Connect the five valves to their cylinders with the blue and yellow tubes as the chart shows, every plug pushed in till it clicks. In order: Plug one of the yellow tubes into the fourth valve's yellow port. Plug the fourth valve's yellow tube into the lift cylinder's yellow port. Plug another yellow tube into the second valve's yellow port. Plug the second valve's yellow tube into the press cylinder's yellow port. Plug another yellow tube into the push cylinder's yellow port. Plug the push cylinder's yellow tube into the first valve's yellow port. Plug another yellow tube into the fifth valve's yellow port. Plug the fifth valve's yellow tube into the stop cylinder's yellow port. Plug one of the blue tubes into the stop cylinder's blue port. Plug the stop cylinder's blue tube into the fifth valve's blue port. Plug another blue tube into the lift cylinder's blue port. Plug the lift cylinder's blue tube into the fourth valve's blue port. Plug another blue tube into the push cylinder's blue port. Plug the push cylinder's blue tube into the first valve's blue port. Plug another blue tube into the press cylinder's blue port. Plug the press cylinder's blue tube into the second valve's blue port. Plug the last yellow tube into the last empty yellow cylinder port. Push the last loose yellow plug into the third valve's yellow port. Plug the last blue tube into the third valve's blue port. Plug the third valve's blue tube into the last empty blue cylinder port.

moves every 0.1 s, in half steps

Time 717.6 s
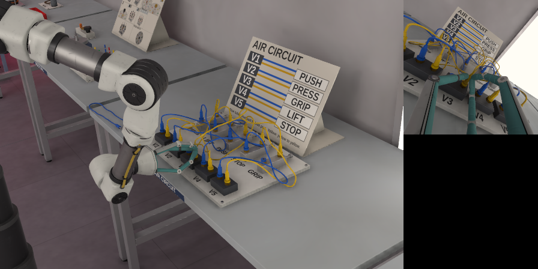C529 R478711613584514552553494415004t500488698i506504697m498505697e453624547

Rt500513495i488492494m509491494
Rt500499500i504501501m492500501
Rt500494501i510505502m487504502
Rt500494502m486504503
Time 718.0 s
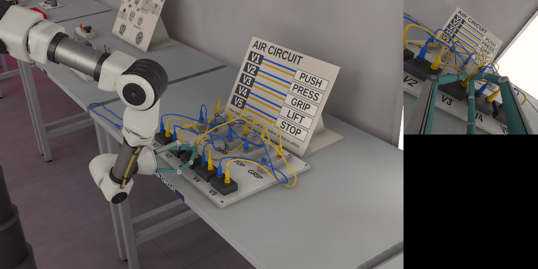C529 R478710613584514552553494415011t500485698i509506698m492506698e453624546

Rt500495502i508504502m489504503
R491498495t500499501i503501501m497501501
R479496488i501500500m501500499
R464480480t500501499m502499499
